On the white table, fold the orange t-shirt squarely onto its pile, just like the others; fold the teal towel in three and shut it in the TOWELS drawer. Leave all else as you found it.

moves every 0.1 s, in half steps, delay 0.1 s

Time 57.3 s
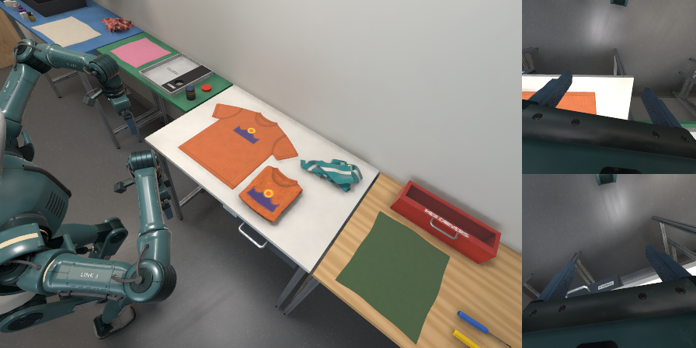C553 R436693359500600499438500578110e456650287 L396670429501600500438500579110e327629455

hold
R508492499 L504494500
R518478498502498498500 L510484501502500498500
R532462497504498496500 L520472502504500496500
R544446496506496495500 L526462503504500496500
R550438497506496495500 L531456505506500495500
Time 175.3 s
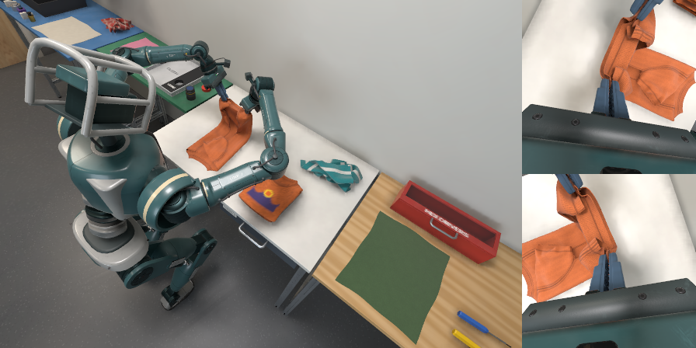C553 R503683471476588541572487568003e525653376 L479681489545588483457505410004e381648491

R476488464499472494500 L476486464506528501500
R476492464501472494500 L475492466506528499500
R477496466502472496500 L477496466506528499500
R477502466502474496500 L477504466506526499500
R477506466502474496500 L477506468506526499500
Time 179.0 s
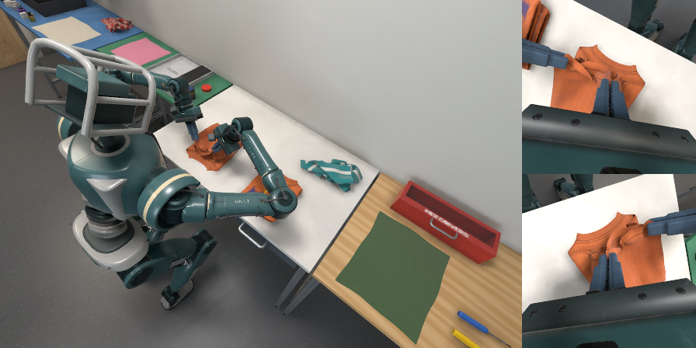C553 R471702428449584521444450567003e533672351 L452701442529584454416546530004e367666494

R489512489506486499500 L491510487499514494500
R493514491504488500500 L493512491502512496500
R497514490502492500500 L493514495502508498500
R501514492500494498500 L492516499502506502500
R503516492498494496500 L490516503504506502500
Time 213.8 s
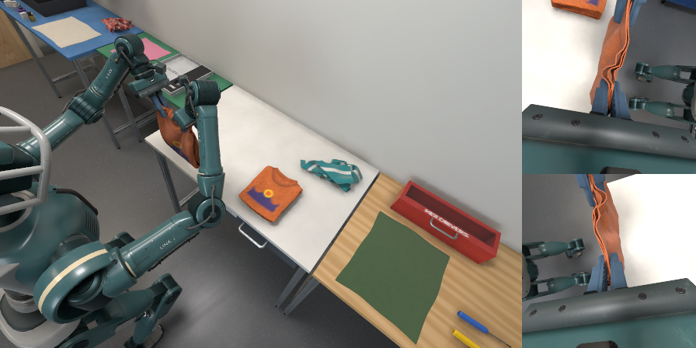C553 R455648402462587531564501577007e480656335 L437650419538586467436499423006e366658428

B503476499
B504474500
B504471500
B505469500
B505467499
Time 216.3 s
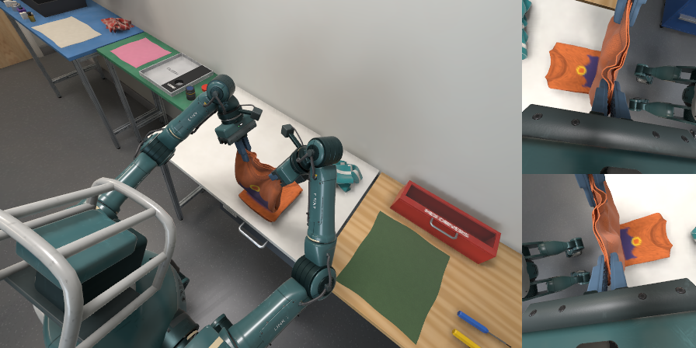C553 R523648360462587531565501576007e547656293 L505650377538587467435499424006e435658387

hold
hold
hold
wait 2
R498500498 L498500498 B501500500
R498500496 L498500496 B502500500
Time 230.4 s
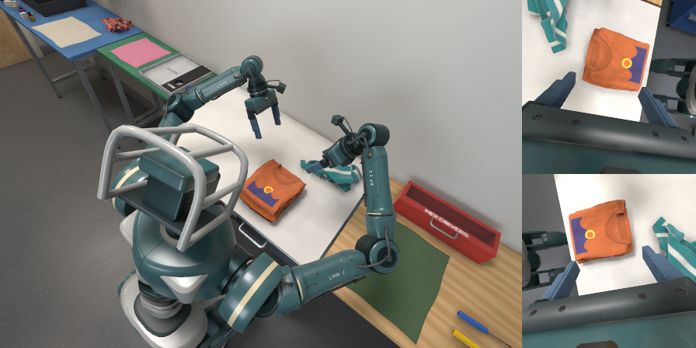C553 R561660385457586527564507577100e589653308 L523658418534586463436492424100e443654432

L502500500500500500460
R502500498 L506502503500494502460
R502500496502500500500 L513502509502486504460
R501500492504500502500 L519504512503480508460
R503498490 L524506516503476510460
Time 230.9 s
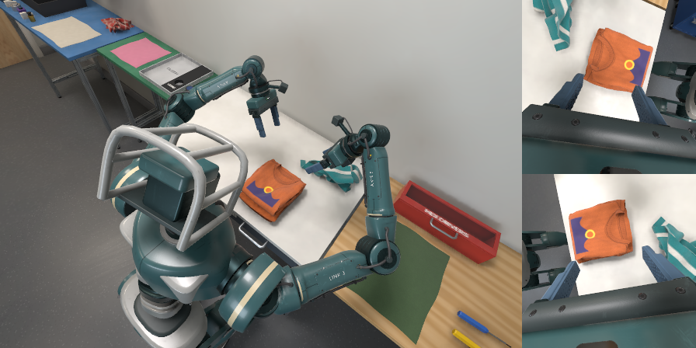C553 R561659385457586528564507577100e589653307 L525658419534588466441492419073e444653432

R503498490502500502500 L524508516503474510467
R501498490504500500500 L524510516505472508500
R501498490504502500500 L526510516505472508500
R503498490504502502500 L526512516503472508500
R503498490504500502500 L523514514503472508500
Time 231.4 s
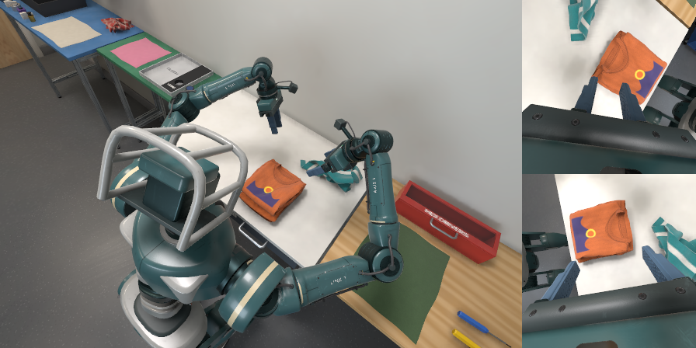C553 R562659382457585531564504576100e590655303 L531661424534591477465490407036e449650430

R501498490 L523514514503472506500
R501498490502500502500 L525514512503472506500
R501498490504500502500 L523516512505472506500
R503498490 L523516512505472506500
R503498490504500500500 L523516510502472504500
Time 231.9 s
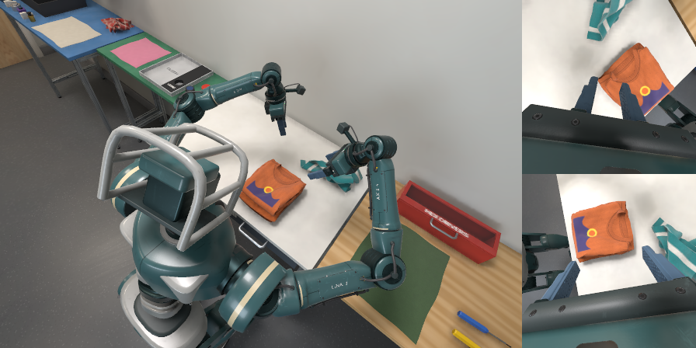C553 R562658379456583534564503577100e591656299 L538665427532594489491491401036e454648428

R503498490504502502500 L523516510502472504500
R501498490504502502500 L523518510502472504500
R501498490 L523518510502472502500
R501498490504500500500 L523520508502472502500
R503498490504500502500 L523520506502472504500
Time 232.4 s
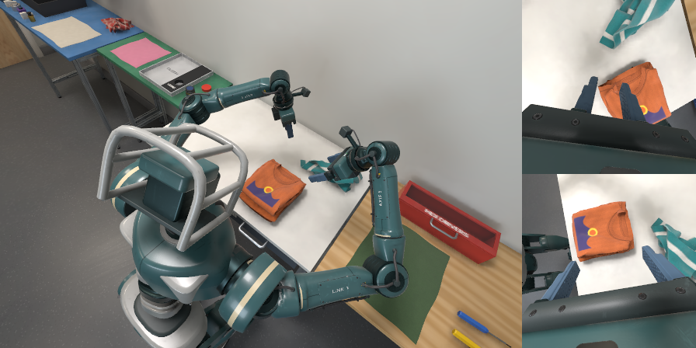C553 R563658376456582537565500576100e592657295 L544670430531595499519493402036e459648426

R503498490 L523518506502472502500
R501498490502500502500 L523520506502472502500
R501498490504500502500 L521522506502472502500
R503498490504500500500 L522524504502472500500
R503498490504500500500 L523526506502472500500
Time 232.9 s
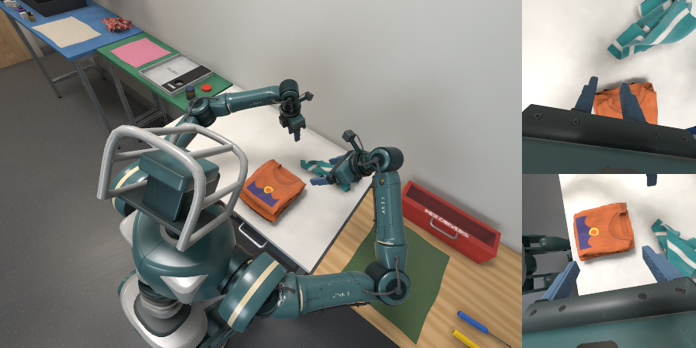C553 R563657373455580540565499576100e593659292 L551676431527596508544495411036e465648423

R501498490504502502500 L521530506504472500500
R503498490504502502500 L522530502504472500500
R503498490 L522530502502472500500
R501498490504500500500 L522532502502472498500
R501498490504500502500 L522534502504472498500
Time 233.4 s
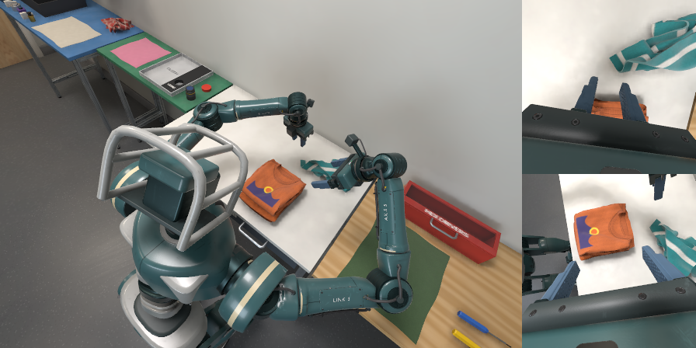C553 R564657370455578543566496575100e593660287 L557684433524596518567497426036e471650420

R503498490504500502500 L522534502504472498500
R503498490 L522536502504472498500
R501498490502500502500 L522536500504472498500
R501498490504500502500 L522536498502472496500
R503498490 L522538498504474496500
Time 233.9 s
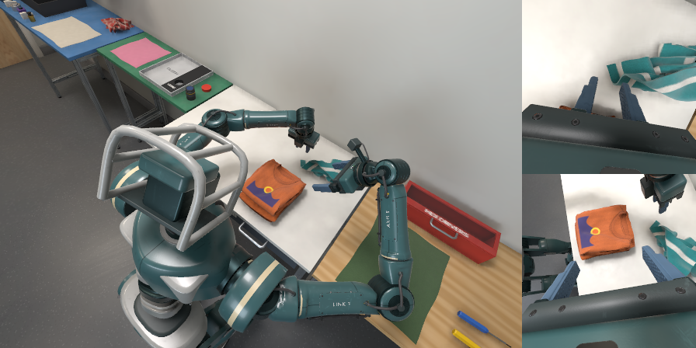C553 R564656368454576546566495575100e593661284 L563694433520594527585497447036e478654416

R503498490504500500500 L522540500504474496500
R501500490504500502500 L522540498504474496500
R501500492 L518534498504478496500
R501498494502500500500 L514524497502484496500
L506512499502490498500
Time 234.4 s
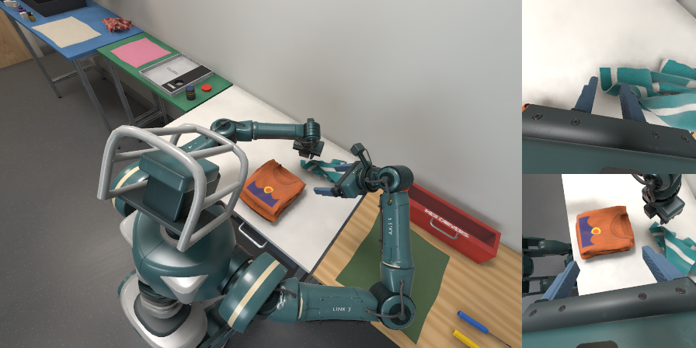C553 R565656365454574549566493575100e593662280 L568704432516593533594495467036e484658410

hold
hold
hold
L503506508
L505512514500498500500
L506520518500494500500
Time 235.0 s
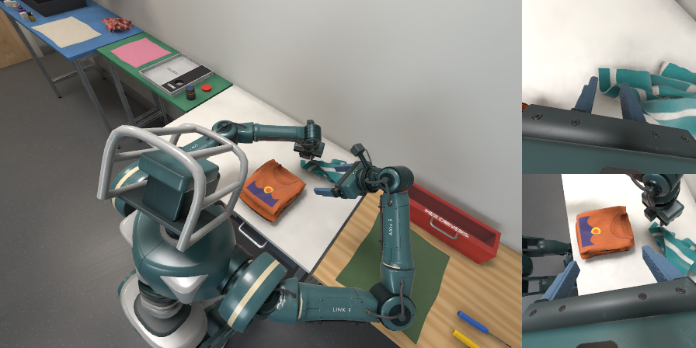C553 R565656365454574549566492575100e593662279 L569705433516593534595495470036e486659409

L508522519500494500500
L506524516500494500500
L505524510500496500500
L505524506498496500500
L502522504498494500500
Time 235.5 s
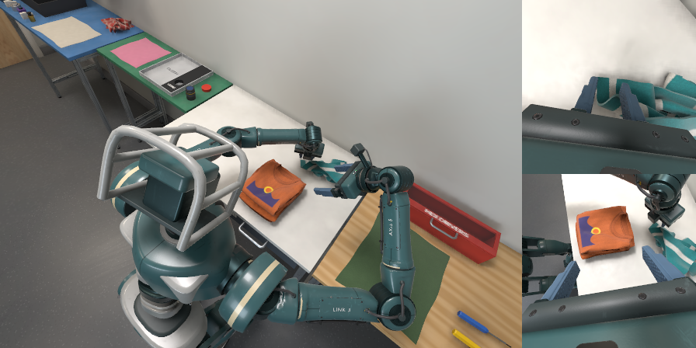C553 R565656365454574549566492575100e593662279 L571712437514593535597495475036e489663405

L502520500498496500500
L502516502498498500500
hold
hold
hold
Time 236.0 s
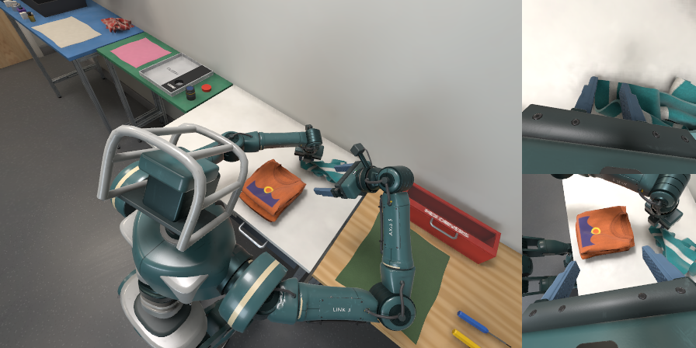C553 R565656365454574549566492575100e593662279 L571716438512594533597495478036e491665402

hold
L500502500
L500504500
L500506500
L500506500
L500506500
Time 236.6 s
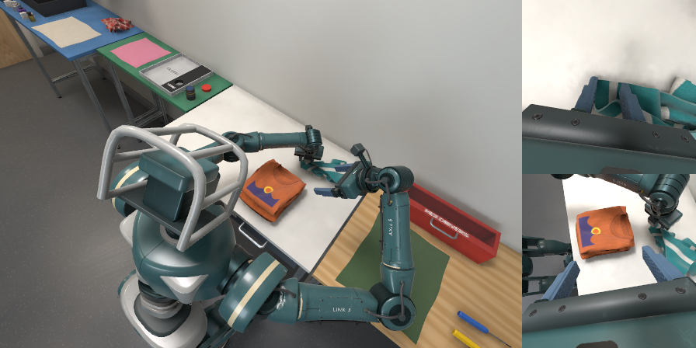C553 R565656365454574549566492575100e593662279 L571717438512593533597495478036e491665402

L500506500
L500506500
L500506500
L500506500
L500506500
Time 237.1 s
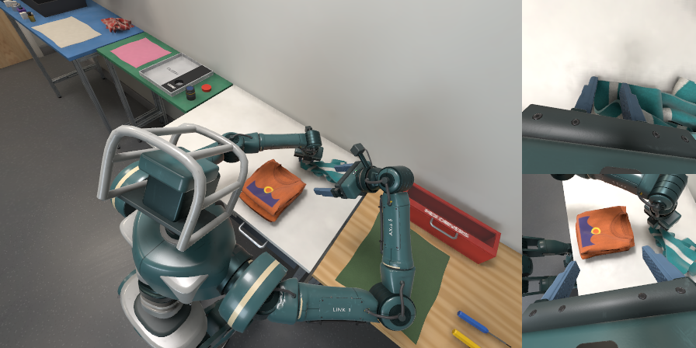C553 R565656365454574549566492575100e593662279 L571718438512593533597495478036e491666402

L500506500
hold
hold
L498506498500500500490
L498506498500500500490
L498506500498500500490
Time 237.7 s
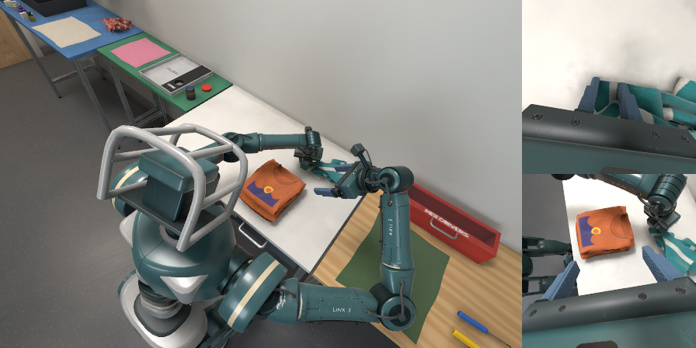C553 R565656365454574549566492575100e593662279 L571719437513593534597495478027e491666402

L498506500
L496506500500500500494
hold
L496506500500498500494
L496508502
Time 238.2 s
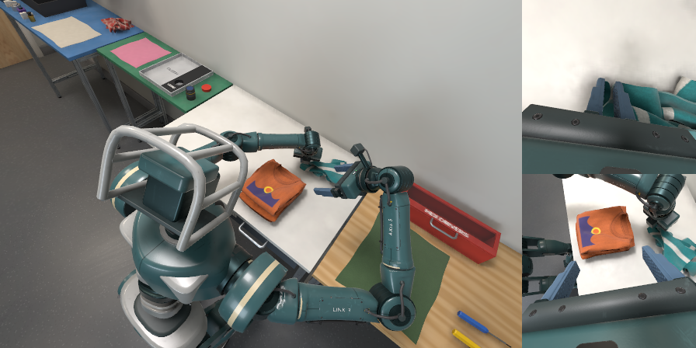C553 R565656365454574549566492575100e593662279 L571719437513593534597494478011e490666404

L494508503498500500495
L494506501498500502495
hold
L498508500
hold
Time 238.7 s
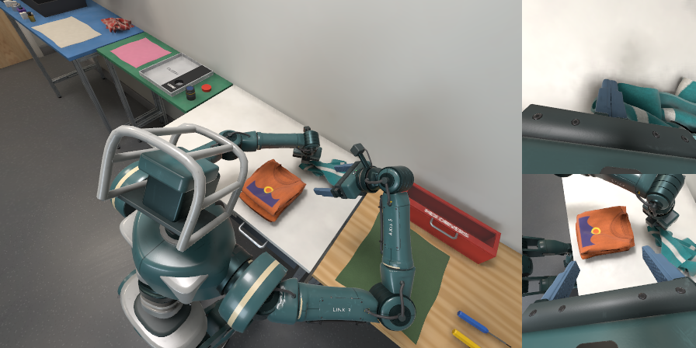C553 R565656365454574549566492575100e593662279 L570719438513593534597495478000e489666405

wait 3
L498502500500500500500
L498496500
L496488500
L494480503500500498500
L494474505502500498500
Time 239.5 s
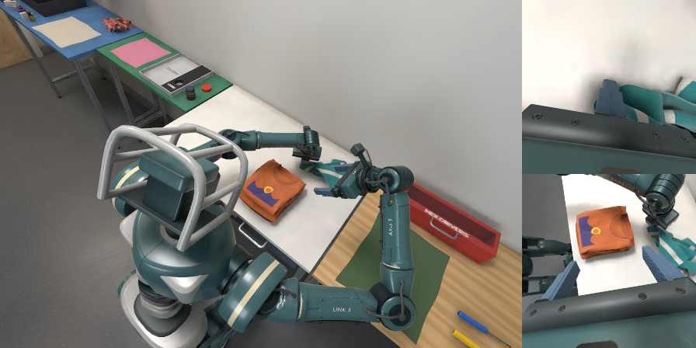C553 R565656365454574549566492575100e593662279 L569717438513593534597495478000e489665406

L492472505
L491470507502500498500
L489468509
L487466511500498498500
L485466513500498496500
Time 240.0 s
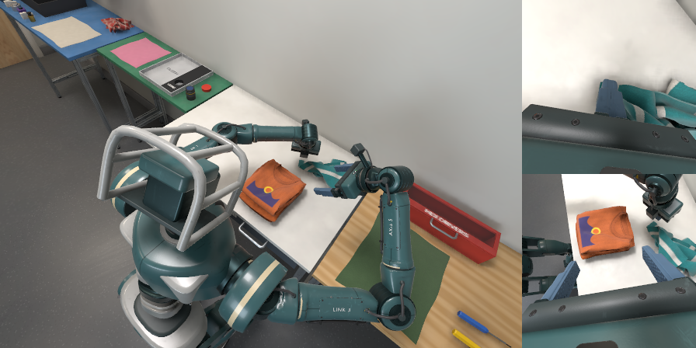C553 R565656365454574549566492575100e593662279 L567709439515592535597493478000e485661410

L482462518499498494500
L480460518499498494500
L481468514
L485476512500498498500
L493488507
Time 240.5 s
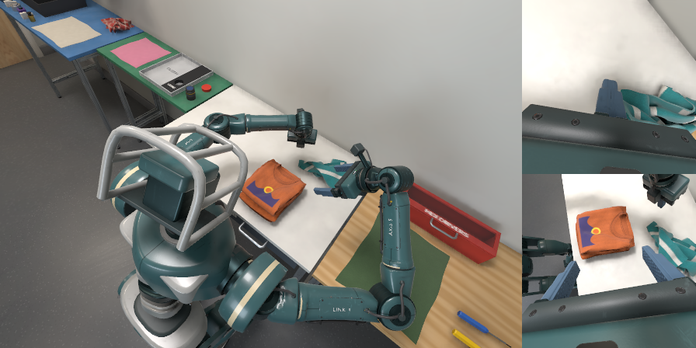C553 R565656365454574549566492575100e593662279 L562699444518592535597489480000e478657416

L498496502
hold
hold
L507502493500502502540
L515504488500504504540
